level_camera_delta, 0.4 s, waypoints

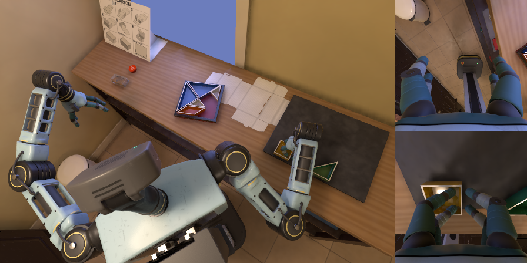R 279 920 295, 0 100 0, 83 0 -55, 16, tips 18 -16 131, 19 16 131, -19 16 131, -19 -16 131. L -560 694 432, 0 100 0, 88 0 47, 112, tips 19 66 131, 19 -66 131, -19 -66 131, -19 66 131. Base. Camera 963, -13 90 42, 99 15 0

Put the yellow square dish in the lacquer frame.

R500506500500500500499i500500500m500500499r500499499 L500500500500500500500 B500500500
